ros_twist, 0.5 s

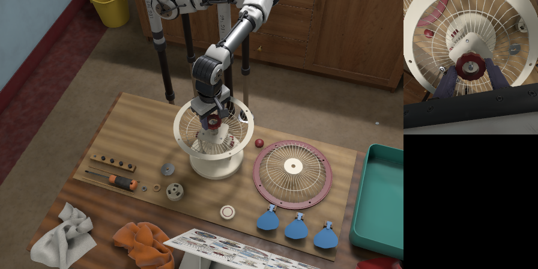R 618 294 223, 0 0 -100, 86 -50 0, 53. Base. Camera 1325 622 1297, -50 -26 -83, -35 93 -8

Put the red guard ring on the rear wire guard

twist: {linear: {x: 0.000, y: -0.001, z: -0.052}, angular: {x: 0.00, y: 0.01, z: 0.00}}
gripper: {position: 0.043}
cmd_vel: {linear: {x: 0.000, y: 0.000}, angular: {z: 0.000}}
